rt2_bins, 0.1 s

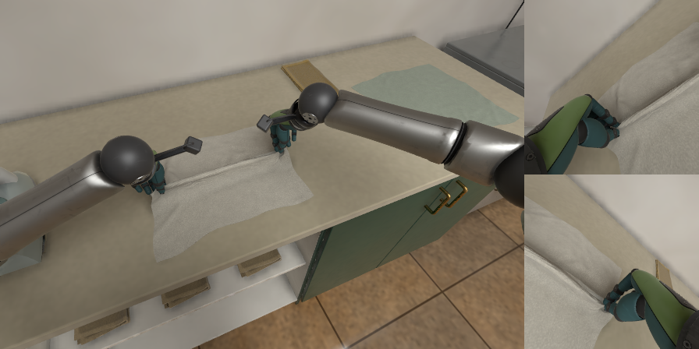R 632 -42 53, -1 0 -100, 90 44 -1, 0, tips 14 41 125, 21 49 125, 8 52 126, -12 47 121, -28 49 110. L 502 236 53, -1 0 -100, -90 -43 1, 0, tips 15 -40 125, 22 -52 126, 3 -47 125, -12 -47 122, -28 -49 109. Camera 127 1 547, 64 0 -77, 1 -100 0

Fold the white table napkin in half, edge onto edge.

0 126 127 122 128 128 128 255 128 128 128 128 128 128 128 128 128 128 128 128 128 128 128 126 127 122 128 128 128 255 128 128 128 128 128 128 128 128 128 128 128 128 128 128 128
